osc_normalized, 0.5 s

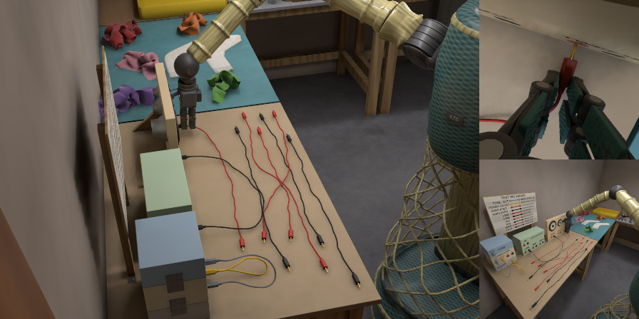R 658 -773 45, 5 -4 -100, -43 -90 1, 13. Base. Camera 1555 804 1193, -47 -66 -59, -80 60 -3

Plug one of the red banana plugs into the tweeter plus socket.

[0.020, -0.007, 0.011, -0.095, -0.188, -0.006, 1.00, -0.001, 0.000, -0.001]
